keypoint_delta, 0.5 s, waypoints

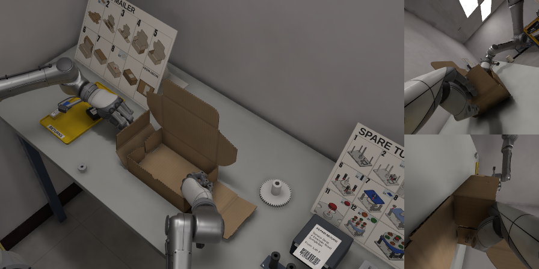R 10 1163 796, 45 51 73, -79 -14 59, 0, tips 17 41 133, 23 53 135, 6 55 135, -11 46 60. L -238 1119 968, 57 78 -28, -63 62 46, 20, tips 16 -32 134, 25 -69 136, 7 -69 135, -11 -43 71. Base. Camera 1202, 0 76 65, 100 0 0

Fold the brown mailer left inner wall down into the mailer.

R498515498503488505503488504t504533485i497482492m499486491r500500500 L559486424479514569493525559t500500501i500500500m500500500r500500500 B500500500
